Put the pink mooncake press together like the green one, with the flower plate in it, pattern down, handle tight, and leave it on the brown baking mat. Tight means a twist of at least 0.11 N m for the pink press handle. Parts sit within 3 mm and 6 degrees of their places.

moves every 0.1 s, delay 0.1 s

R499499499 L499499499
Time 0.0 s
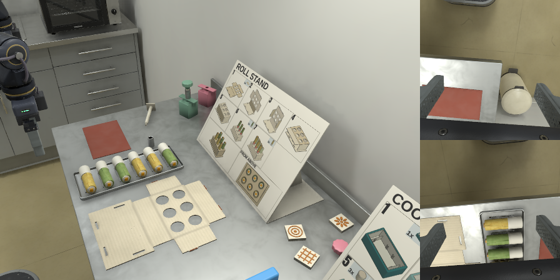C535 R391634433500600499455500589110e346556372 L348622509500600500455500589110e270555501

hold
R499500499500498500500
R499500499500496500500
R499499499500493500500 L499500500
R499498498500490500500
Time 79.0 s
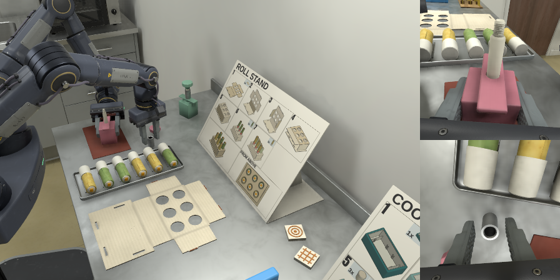C535 R448680497500600500426500433036e410587437 L413675499517526405402499482050e370589565

hold
hold
hold
R500499499500500500495
hold
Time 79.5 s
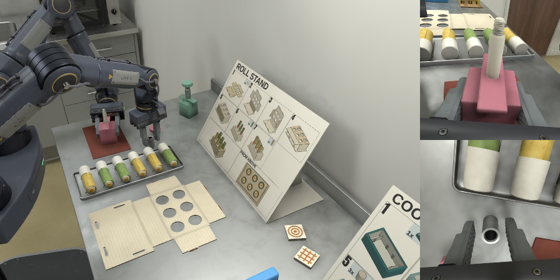C535 R448681497500600500426500433036e410588437 L413675499517526405402499482050e370589565

hold
R499500498501500500505
R499500498501500500505
R499499499500500500505
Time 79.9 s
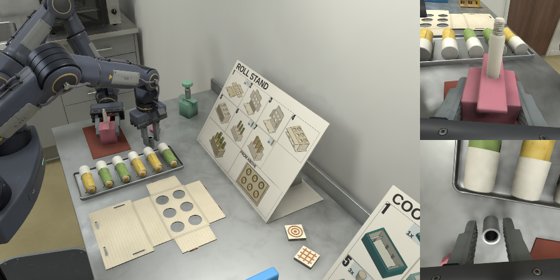C535 R449681497500600500426500433026e411588437 L413675499517526405402499482050e370589565

R499499500500500499505
R499499499500500499505
R499499498500500500505
R500499499500500500505
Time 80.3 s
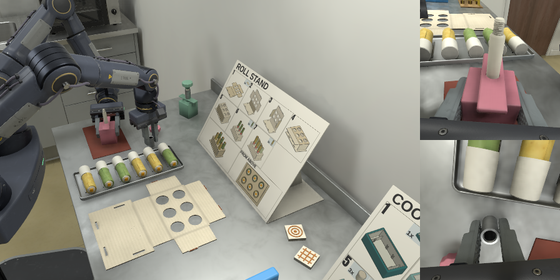C535 R449681497501600500426501433020e410588437 L413675499517526405402499482050e370589565

R500499499500500500505
R499499499
hold
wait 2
R499491500
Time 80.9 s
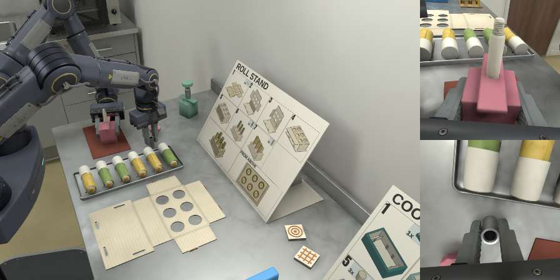C535 R449681497501600500426500433019e410588437 L413675499517526405402499482050e370589565

R498482501
R495472500500501500500
R491468499500502500500
R488465499500503500500
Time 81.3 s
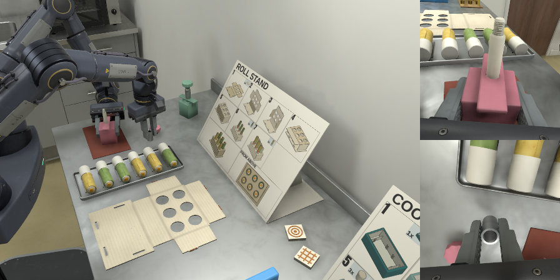C535 R448673497501600500425500434019e409585436 L413675499517526405402499482050e370589565

R487467500500504500500
R484468502500505500500
R481468502500505500500
R478471503500505501500
